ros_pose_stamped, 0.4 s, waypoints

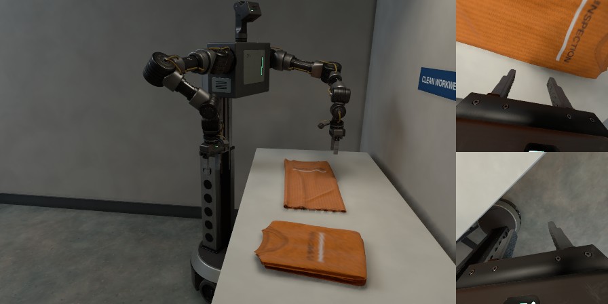R 220 -496 192, 0 0 -100, 0 -100 0, 65. L 544 139 172, 0 0 -100, -47 88 0, 65. Base. Camera 1033 -1557 684, -54 79 -30, 82 57 -1
right_pose: {position: {x: 0.2196, y: -0.4955, z: 0.1921}, orientation: {x: 1.000, y: 0.002, z: 0.000, w: 0.000}}
right_gripper: {position: 0.0647}
left_pose: {position: {x: 0.5439, y: 0.1390, z: 0.1725}, orientation: {x: -0.245, y: 0.970, z: 0.001, w: 0.000}}
left_gripper: {position: 0.0655}
base: {forward: 0.0000, left: 0.0000, turn_left: 0.000}

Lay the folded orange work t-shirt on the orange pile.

right_pose: {position: {x: 0.2649, y: -0.3428, z: 0.1765}, orientation: {x: 0.998, y: 0.067, z: 0.001, w: 0.000}}
left_pose: {position: {x: 0.5438, y: 0.1226, z: 0.1633}, orientation: {x: -0.235, y: 0.972, z: 0.001, w: 0.000}}
base: {forward: 0.0001, left: 0.0000, turn_left: 0.001}
